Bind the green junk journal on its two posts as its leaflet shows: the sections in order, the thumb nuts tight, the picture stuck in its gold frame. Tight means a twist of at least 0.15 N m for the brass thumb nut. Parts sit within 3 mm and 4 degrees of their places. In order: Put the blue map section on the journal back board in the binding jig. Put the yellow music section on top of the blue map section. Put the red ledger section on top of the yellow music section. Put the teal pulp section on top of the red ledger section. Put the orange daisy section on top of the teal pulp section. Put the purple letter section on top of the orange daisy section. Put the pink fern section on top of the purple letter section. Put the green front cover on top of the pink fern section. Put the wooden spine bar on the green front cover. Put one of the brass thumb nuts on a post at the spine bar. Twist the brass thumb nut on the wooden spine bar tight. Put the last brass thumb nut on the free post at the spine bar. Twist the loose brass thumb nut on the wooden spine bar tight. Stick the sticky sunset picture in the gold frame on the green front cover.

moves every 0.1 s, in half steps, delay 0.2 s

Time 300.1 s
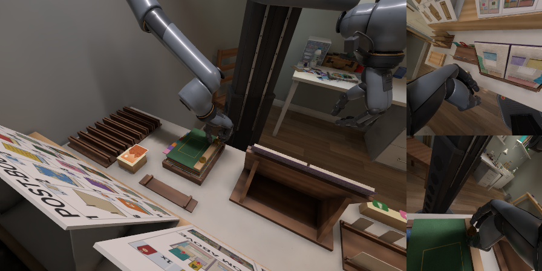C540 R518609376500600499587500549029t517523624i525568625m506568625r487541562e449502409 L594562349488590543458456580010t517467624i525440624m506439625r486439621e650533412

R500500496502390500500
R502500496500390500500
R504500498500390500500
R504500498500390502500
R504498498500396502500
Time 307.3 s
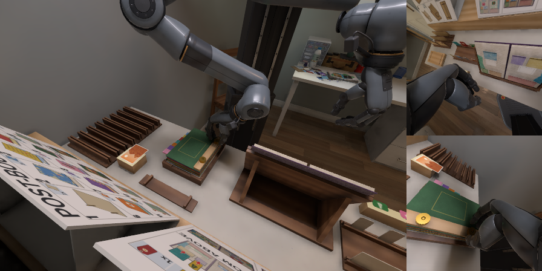C540 R518609375500600501429500571029t517524623i526569625m506570624r487540567e466515373 L594562350488590543458456580010t517467624i525440624m506439625r486439621e650533412

hold
hold
Rt500505500i500495500m500495500
R498500500t500510500m500490500
Rt500504500i500495500m500496500
Rt500498500i500495500m500495500
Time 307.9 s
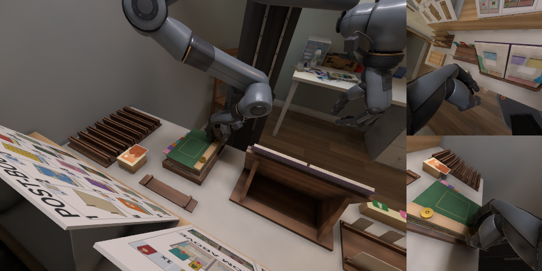C540 R519609375500600501424500565027t517525623i525568625m506568624r487540567e467515372 L594562350488590543458456580010t517467624i525440624m506439625r486439621e650533412

Rt500501500i500497500m500500501
Rt500505499i500499500m500498500r500500499
Rt501510498i500499499m500497498r500500497
Rt501512497i500498499m500496498
R500500500500502500500r500500497
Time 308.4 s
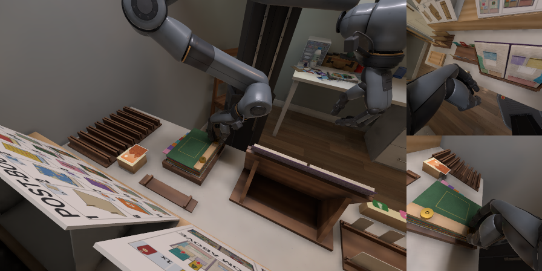C540 R518609375500600501424500565017t517528624i525562625m506561625r487540566e467515372 L594562350488590543458456580010t517467624i525440624m506439625r486439621e650533412

R498500500500510500500i500496499m500496499r500500497
R498500502500522500500r500500497
R498500502500536500500r500500497
R498500502500552500500t502510498r500500497
R496502502500568500500e476494534
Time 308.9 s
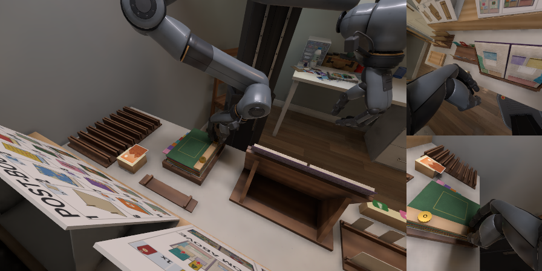C540 R519609375501600500432500573014t516530623i525561624m506561624r487540561e466515373 L594562350488590543458456580010t517467624i525440624m506439625r486439621e650533412

R498502502500582500500t502507499i500499500m500496499r500501498e471490542
R496502502500590500500e467484546
R496502502500594500500t503505499i500501500m500497499r500501501
R498504504500598500500
R498504504502598498500
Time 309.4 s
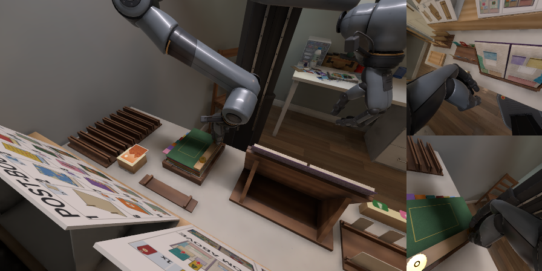C540 R518609375500600500488500599012t515531623i525560624m506560625r487541558e459512382 L595562350488590543458456580010t517467624i525440624m506439625r486439621e650533412

R496504504502596498500
R498502504500596500500
R500502502500598500500
R500502502500598500500
R500502504500598500500
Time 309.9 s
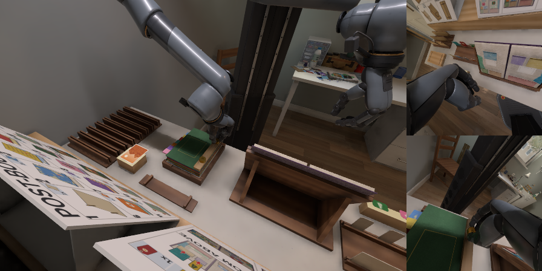C540 R519609376500600500577500564013t516531623i525561624m506560624r487542559e450504398 L594562349488589543458456580010t517467624i525440624m506439625r486439621e650533412

R500504504498596500500e507486606
R502504504498596500500t501506499i500498500r500500501e533502632
R504502504498594498500e565516654
R504502504498588500500e599524659
R502504506500576502500t504507499e620522642
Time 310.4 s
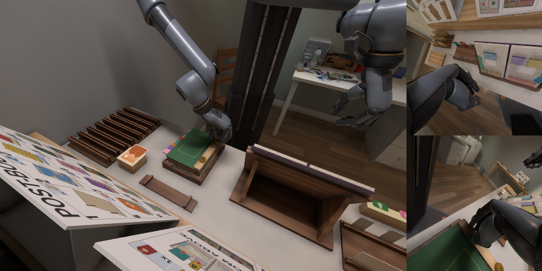C540 R519608375500600500598500479012t515532623i525561624m506560624r487542560e451500423 L594562349488589543458456579010t517467624i525440624m506439625r486439621e650533412

R502504504500562502500e620518612
R502504502498544502500t504504499e599512575
R500504502498528500500t502504499e571508545
R500506502500516500500e544504523
Rt501505499m500497499r500500499
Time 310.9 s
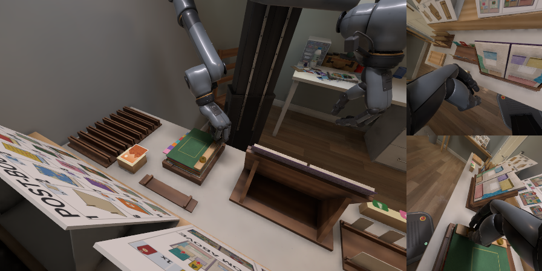C540 R519608376500600500571500429009t516535623i525559624m506560624r487542560e477504455 L595562350488590543458456580010t517467624i525440624m506439625r486439621e650534412

Rt502503499m500498499
hold
Rt502504499m500497499
R500506500t502503499m500498499
R498506498t501498500i500504500m500502499r500499503
R498506498500490500500t501491501i501508501m500507500r500499506
R500506498500472500500t501490501i501509501m500509501r500499506
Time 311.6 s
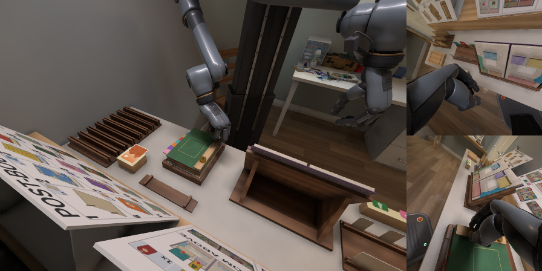C540 R519608376500600500567500426008t516535622i525559624m506560624r487541559e482504458 L594562350488590543458456580010t517467624i525440624m506439625r486439621e650533412

R502504498500446500500t501490501i501508501r500500504
R500502496500424500500t500495500i500504500r500500502
R496500498500422500500t500498500i500501500e379474350
R494500498500436500500e423478375
R500502500500458500500
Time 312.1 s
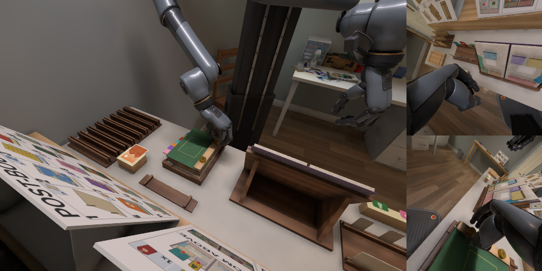C540 R519609375500600499592500462029t517524623i526570625m506569625r487540566e461502440 L594562350488590543458456580010t517467624i525440624m506439625r486439621e650533412

R502504502t500501500
R502504504
hold
R500502500
hold
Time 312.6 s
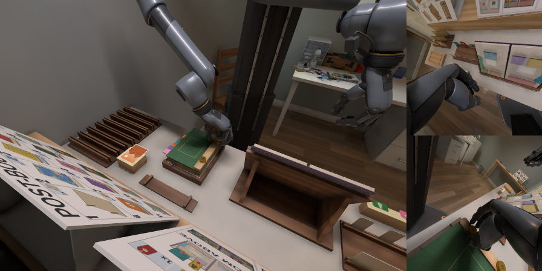C540 R519610376500600499599500486029t517524623i526569625m506569625r487540566e451500423 L595562350488590543458456580010t517467624i525440624m506439625r486439621e650533412

hold
Rt500504500i500495500m500495500
R502500500
R500500498t500504500i500495500m500494500
Rt500503500i499494500m500494500
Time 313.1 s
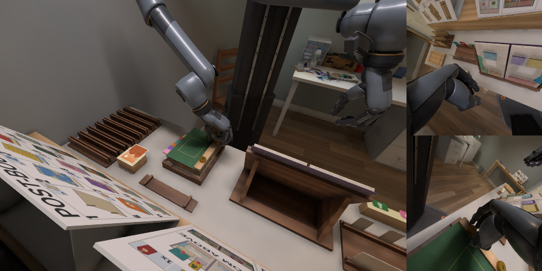C540 R519610375500600499599500486024t517526623i525567625m506567625r487540566e451500422 L594562349488590543458456580010t517467624i525440624m506439625r486439621e650533412

Rt500504500i499494500m500494500
Rt500501500i499493499m500494499
Ri500497499m500499499
Rt501515496i499491497m500493497r500500499
Rt503529489i499484494m500487493r500500497
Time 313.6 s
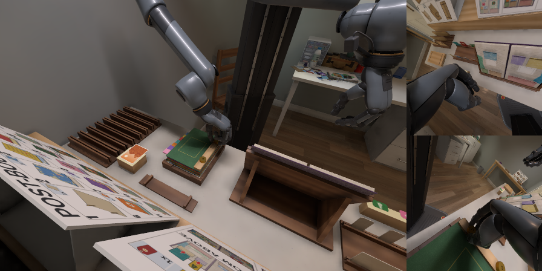C540 R519610375500600499599500486016t517529624i525563625m506560625r487540566e451500422 L594562350488590543458456580010t517467624i525440624m506439625r486439621e650533412

Rt505537483i498479492m500482491
Ri498479491r500500497
Ri498478491m500481490r500500497
R500502502502506500500i498477491r500500497
R500502502502518502500r500500497
R500502502500536502500
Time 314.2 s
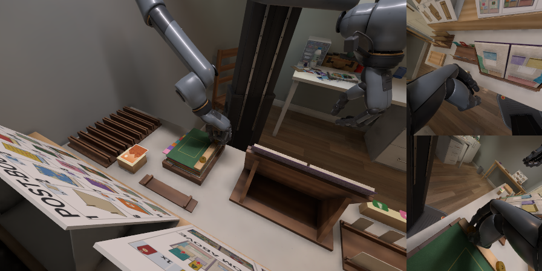C540 R519610375501600499599499486013t516532623i525563625m506559625r487540562e451500422 L594562350488590543458456580010t517467624i525440624m506439625r486439621e650533412

R502502502500554502500t508536483i498479491r500501497
R500502502500556502500
R498502500500546502500t512536483i499482493
R498502500500530502500m500479489r500501499
hold
